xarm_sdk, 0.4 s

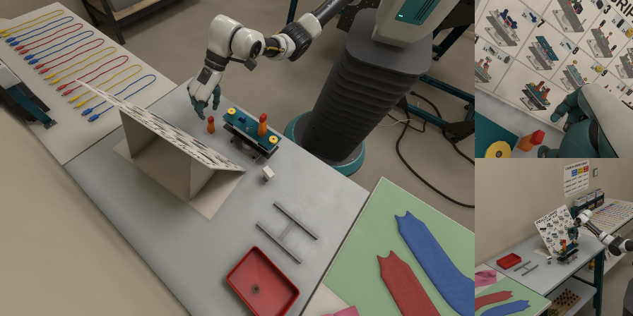R 656 -478 110, 0 0 -100, 96 -27 0, 22, tips 15 21 124, 15 72 126, 6 43 74, -10 41 66, -21 39 59. Base. Camera 1043 -207 630, -46 -20 -87, -43 90 2
arm.set_servo_cartesian([655.7, -477.9, 110.0, -179.7, 0.1, 74.4])
arm.set_gripper_position(196)
arm.move_thumb(14.8, 20.7, 124.2)
arm.move_index(15.2, 72.4, 125.6)
arm.move_middle(6.1, 43.3, 73.8)
arm.move_ring(-10.0, 40.5, 66.0)
arm.move_little(-21.2, 39.0, 59.4)
base.move(0.0, 0.0, 0.0)

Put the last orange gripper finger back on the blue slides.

arm.set_servo_cartesian([654.3, -477.0, 100.2, -179.8, 0.1, 74.9])
arm.set_gripper_position(182)
arm.move_thumb(14.7, 23.3, 123.7)
arm.move_index(15.2, 68.9, 125.1)
arm.move_middle(5.7, 43.6, 73.4)
arm.move_ring(-10.0, 40.6, 66.2)
arm.move_little(-20.9, 39.0, 59.3)
base.move(-0.1, 0.0, 0.0)
